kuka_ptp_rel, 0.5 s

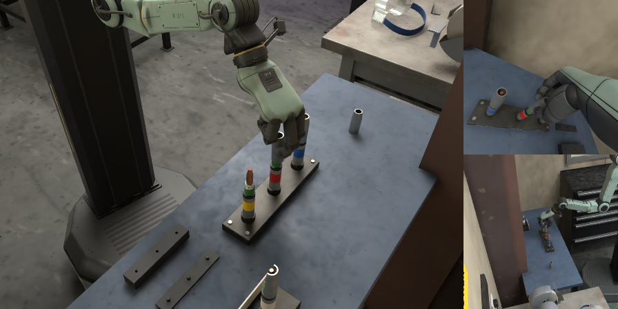R joints -14 6 104 -11 -73 17, 612 109 165, 3 -1 -100, 100 -6 3, 14, tips 19 40 148, 31 72 150, 7 75 150, -13 52 67. Torso joints 844. Base. Camera 1077 -351 767, -57 43 -70, 60 80 0

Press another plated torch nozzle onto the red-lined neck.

PTP_REL {A1 -0.05, A2 -0.22, A3 -0.93, A4 -0.09, A5 1.10, A6 0.29}
GRIP(0.3)
